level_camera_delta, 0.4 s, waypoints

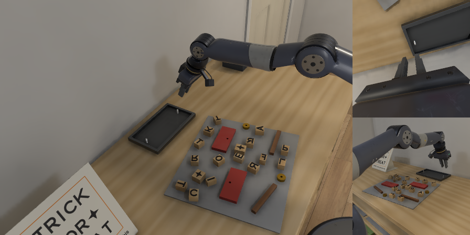R -20 644 944, -33 91 24, -58 0 -81, 22. Camera 1553, -5 63 77, 100 7 0

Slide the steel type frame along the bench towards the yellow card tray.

R503585498500499500500
